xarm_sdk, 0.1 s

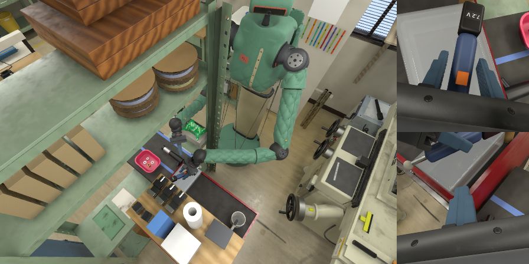R 787 -89 92, 54 63 -56, 75 -66 -1, 0. L 890 13 72, 57 -28 -77, -45 -90 0, 44. Camera 1167 417 1355, -40 -35 -85, -62 79 -3
right.set_servo_cartesian([787.3, -88.8, 92.3, -179.0, -55.8, 48.0])
right.set_gripper_position(0)
left.set_servo_cartesian([889.6, 13.2, 72.2, -179.8, -39.5, -26.6])
left.set_gripper_position(337)

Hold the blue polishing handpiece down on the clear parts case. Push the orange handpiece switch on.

right.set_servo_cartesian([787.6, -88.5, 92.6, -179.0, -55.8, 48.1])
left.set_servo_cartesian([880.4, 16.8, 79.4, -180.0, -39.0, -26.0])
